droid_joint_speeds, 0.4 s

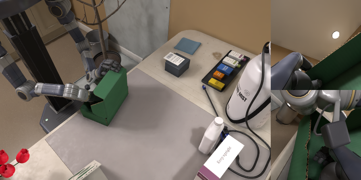R joints -8 34 -19 69 39 -74 -63, 521 47 769, 17 0 -99, 9 100 2, 46, tips 16 17 124, 21 77 126, 4 78 125, -13 78 121, -27 80 109. L joints 36 13 -64 78 -135 -64 130, 573 164 986, 95 30 12, 11 4 -99, 0, tips 14 -38 124, 20 -51 125, 5 -52 124, -13 -52 122, -28 -50 110. Torso joints 535. Base. Camera 1181 -284 1719, -47 44 -76, 73 68 -6

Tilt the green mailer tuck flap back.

[0.00, 0.00, 0.00, 0.00, 0.00, 0.00, 0.00, 0.73, -0.004, 0.009, 0.000, -0.001, -0.018, -0.002, 0.000, -0.017, 0.000, 0.000, -0.016, 0.000, 0.000, -0.018, 0.000, 0.03, -0.23, 0.14, 0.51, 0.45, 0.64, -0.55, 0.99, -0.014, 0.096, 0.048, 0.001, -0.053, 0.023, 0.000, -0.018, 0.006, -0.004, -0.024, 0.008, 0.000, -0.006, 0.000, 0.000, 0.000, 0.000, 0.000]
